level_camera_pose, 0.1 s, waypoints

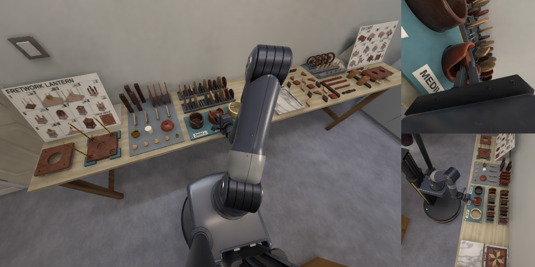R 105 623 521, -30 37 88, -12 -93 35, 8. Base. Head -12 57. Camera 1486, 0 84 54, 100 0 0
R526656380470537588488407535008 B500500500 E500500

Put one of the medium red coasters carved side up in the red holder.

R526658380470537588488407535000 E498499
